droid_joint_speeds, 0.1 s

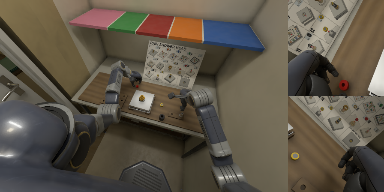R joints 9 32 -43 95 8 -84 23, 520 -29 143, 0 -1 -100, 97 25 0, 32, tips 16 14 108, 16 79 109, 6 44 74, -10 40 66, -21 39 60. L joints 19 45 3 47 28 -70 -57, 638 316 51, 0 0 -100, -86 51 0, 21, tips 15 -21 125, 16 -72 125, 6 -43 74, -10 -40 66, -21 -39 60. Torso joints 656. Camera 103 30 689, 56 24 -80, 39 -92 0

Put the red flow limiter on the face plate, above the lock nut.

[0.00, 0.00, 0.00, 0.00, 0.00, 0.00, 0.00, 0.67, 0.000, 0.000, 0.000, 0.000, 0.000, 0.000, 0.000, 0.000, 0.000, 0.000, 0.000, 0.000, 0.000, 0.000, 0.000, 0.00, 0.00, 0.01, -0.11, 0.02, 0.09, -0.06, 0.80, -0.001, -0.035, -0.002, -0.009, 0.012, 0.000, 0.000, 0.000, 0.000, 0.000, 0.000, 0.000, 0.000, 0.000, 0.000, 0.000]
